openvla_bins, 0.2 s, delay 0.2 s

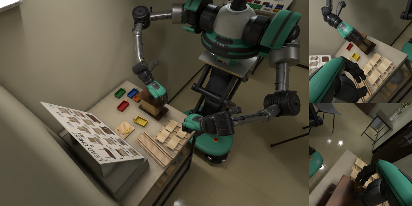R 36 -14 952, 9 63 77, 77 45 -46, 18, tips 16 29 124, 24 62 125, 7 62 125, -10 42 56, -22 42 51. L 166 124 722, 2 67 74, 58 60 -55, 13, tips 15 -33 124, 24 -61 125, 7 -61 125, -10 -40 66, -21 -39 60. Base. Camera 1672, -9 -62 -78

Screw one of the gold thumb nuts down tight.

128 128 128 128 128 128 60 128 122 129 128 132 129 128 132 129 128 128 128 128 128 128 128 128 128 128 128 128 35 128 128 128 128 128 128 128 128 128 128 128 128 128 128 128 128 128 128
